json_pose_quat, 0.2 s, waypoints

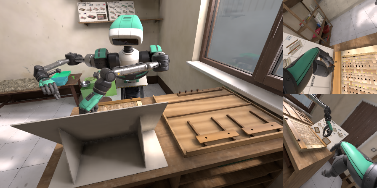R 419 -434 113, 36 32 -88, 66 58 48, 50, tips 15 2 124, 15 91 125, 6 44 74, -9 40 66, -21 40 59. L 623 -191 95, 1 -3 -100, -54 84 -4, 5, tips 15 -36 124, 24 -55 125, 6 -57 125, -10 -43 56, -22 -42 50. Base. Camera 1102 19 476, -87 5 -49, 9 100 -4
{"right": {"position": [0.419, -0.434, 0.113], "rotation": [0.102, 0.399, 0.883, 0.227], "gripper": 0.050, "thumb": [0.015, 0.002, 0.124], "index": [0.015, 0.091, 0.125], "middle": [0.006, 0.044, 0.074], "ring": [-0.009, 0.040, 0.066], "little": [-0.021, 0.040, 0.059]}, "left": {"position": [0.623, -0.191, 0.095], "rotation": [0.002, -0.283, 0.959, -0.018], "gripper": 0.005, "thumb": [0.015, -0.036, 0.124], "index": [0.024, -0.055, 0.125], "middle": [0.006, -0.057, 0.125], "ring": [-0.010, -0.043, 0.056], "little": [-0.022, -0.042, 0.050]}, "base": [0.000, 0.000, 0.000]}

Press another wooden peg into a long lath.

{"right": {"position": [0.418, -0.434, 0.113], "rotation": [0.102, 0.398, 0.883, 0.227], "middle": [0.006, 0.044, 0.075]}, "left": {"position": [0.634, -0.216, 0.083], "rotation": [0.009, -0.289, 0.957, -0.023], "gripper": 0.000, "thumb": [0.016, -0.046, 0.121], "index": [0.023, -0.050, 0.123], "middle": [0.006, -0.053, 0.123], "ring": [-0.011, -0.043, 0.056]}}
